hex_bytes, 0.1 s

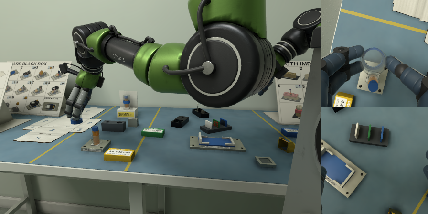R 286 115 611, -25 81 52, 83 -10 55, 126, tips 0 -75 146, 12 74 147, -12 74 147. L -257 160 552, -41 91 -2, -2 1 100, 25, tips 0 21 145, 12 -22 146, -12 -21 147. Camera 279, 0 25 97, 100 0 0

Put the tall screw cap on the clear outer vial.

8008008008008008000008008008008008008008008008007827FB7D0852803759E99800800800800800800800800800
